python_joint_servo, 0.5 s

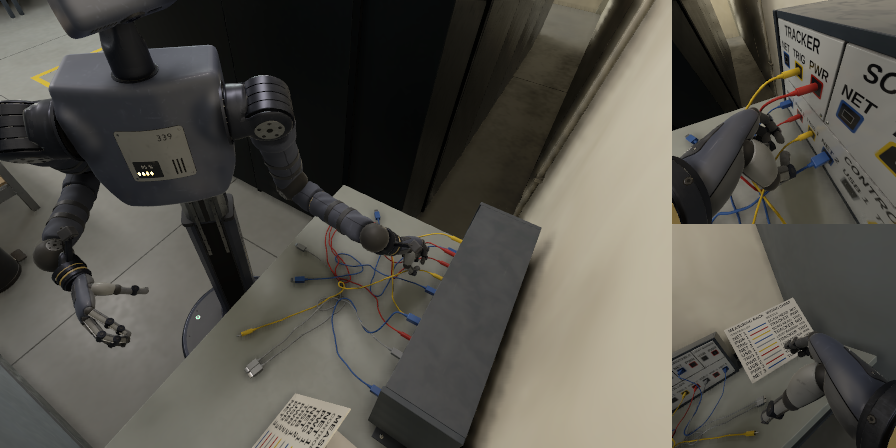R joints -43 8 9 138 74 -43 -2, 315 -115 242, 22 86 -46, 97 -14 20, 96, tips 15 -12 123, 21 106 124, 4 106 125, -13 107 122, -28 104 102. L joints -19 6 38 112 155 79 -71, 253 595 98, 38 32 -87, 64 -77 0, 5, tips 18 -32 104, 18 -61 105, 6 -43 73, -10 -41 64, -21 -40 58. Torso joints 881. Base. Camera 749 209 979, -62 16 -77, 22 98 3
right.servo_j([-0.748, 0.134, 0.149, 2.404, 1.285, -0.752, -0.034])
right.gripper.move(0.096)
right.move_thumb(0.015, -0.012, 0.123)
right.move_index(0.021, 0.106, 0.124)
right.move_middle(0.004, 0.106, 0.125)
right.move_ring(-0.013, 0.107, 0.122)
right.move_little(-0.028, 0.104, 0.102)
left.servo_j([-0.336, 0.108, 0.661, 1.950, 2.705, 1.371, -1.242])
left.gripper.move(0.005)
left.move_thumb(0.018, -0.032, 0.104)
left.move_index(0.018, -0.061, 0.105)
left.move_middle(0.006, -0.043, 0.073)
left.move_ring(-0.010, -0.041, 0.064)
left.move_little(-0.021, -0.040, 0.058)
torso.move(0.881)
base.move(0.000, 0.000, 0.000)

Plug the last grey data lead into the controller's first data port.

right.servo_j([-0.746, 0.134, 0.150, 2.401, 1.287, -0.752, -0.035])
left.servo_j([-0.748, 0.191, 0.293, 2.298, 2.697, 1.299, -1.072])
left.gripper.move(0.008)
left.move_thumb(0.017, -0.030, 0.106)
left.move_index(0.018, -0.063, 0.107)
left.move_middle(0.006, -0.043, 0.074)
left.move_ring(-0.010, -0.040, 0.066)
left.move_little(-0.021, -0.039, 0.060)
